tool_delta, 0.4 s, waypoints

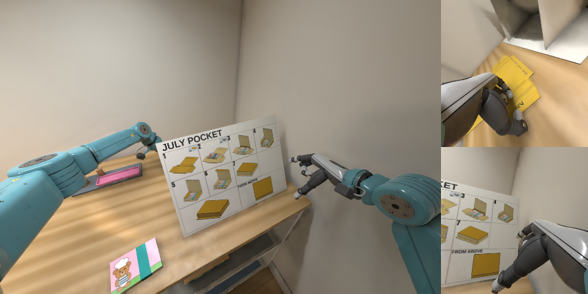R 225 350 302, -48 83 29, 14 -25 96, 72, tips 15 -12 123, 16 105 124, 6 44 74. L -218 509 500, -5 100 -2, -95 -5 -32, 19, tips 17 -23 106, 17 -70 106, 6 -43 72. Base. Head 12 38. Camera 507, 0 62 79, 100 0 0

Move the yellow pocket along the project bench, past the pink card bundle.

R500500500500500500501t500500500i500500500m500500500 L500503498500500500510t499507502i498488502m500500502 B500500500 E499500
